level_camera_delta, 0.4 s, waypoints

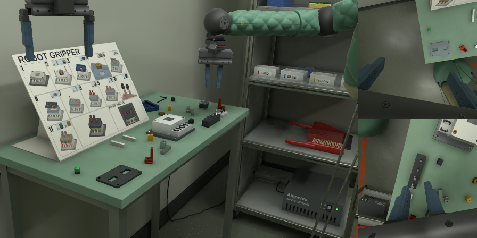R 129 281 1232, 0 100 0, -100 0 -3, 25. L -236 116 748, 0 100 0, 79 0 61, 110. Base. Camera 1224, 1 32 95, 100 -4 0

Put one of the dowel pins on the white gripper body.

R500573500501540500500 L500500500500500500500 B500500500
